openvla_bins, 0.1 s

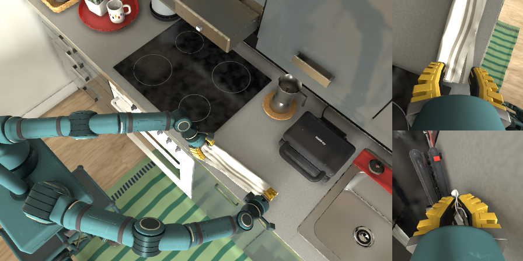R 285 247 1332, 66 -38 64, -30 65 70, 0. L 37 76 1403, 48 58 66, -53 79 -31, 45. Camera 2226, 3 -45 -89

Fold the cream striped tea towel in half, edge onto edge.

128 128 128 128 128 128 2 128 128 128 128 128 128 126
